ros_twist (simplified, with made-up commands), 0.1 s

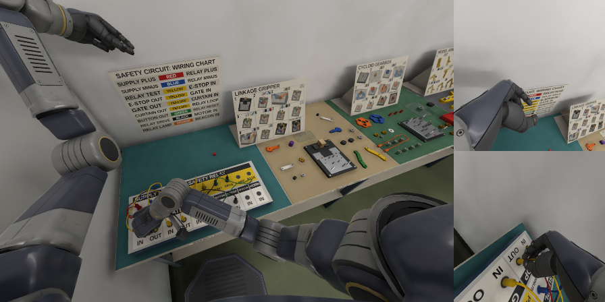R 305 217 78, 21 13 -97, -40 92 4, 0, tips 15 42 123, 24 53 125, 5 55 125, -10 42 60, -21 40 54. L 681 163 522, 10 -70 -71, -99 -14 0, 12, tips 15 -28 125, 15 -66 126, 7 -43 74, -10 -40 66, -21 -39 59. Base. Head -11 52. Camera 107 -14 708, 61 -12 -78, -19 -98 0

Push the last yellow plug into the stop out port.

right_twist: {linear: {x: 0.004, y: 0.004, z: 0.014}, angular: {x: 0.00, y: 0.00, z: 0.00}}
right_gripper: {position: 0.016}
right_thumb: {thumb_x: 0.001, thumb_y: -0.018, thumb_z: 0.005}
right_index: {index_x: 0.000, index_y: 0.010, index_z: 0.004}
right_middle: {middle_x: 0.000, middle_y: 0.000, middle_z: 0.000}
right_ring: {ring_x: 0.000, ring_y: -0.015, ring_z: 0.020}
right_little: {little_x: 0.000, little_y: 0.000, little_z: 0.000}
left_twist: {linear: {x: 0.002, y: 0.005, z: -0.001}, angular: {x: 0.00, y: 0.00, z: 0.00}}
left_gripper: {position: 0.012}
left_thumb: {thumb_x: 0.000, thumb_y: 0.000, thumb_z: 0.000}
left_index: {index_x: 0.000, index_y: 0.000, index_z: 0.000}
left_middle: {middle_x: 0.000, middle_y: 0.000, middle_z: 0.000}
left_ring: {ring_x: 0.000, ring_y: 0.000, ring_z: 0.000}
left_little: {little_x: 0.000, little_y: 0.000, little_z: 0.000}
cmd_vel: {linear: {x: 0.000, y: 0.000}, angular: {z: 0.00}}
head: {pan: 0.00, tilt: 0.00}
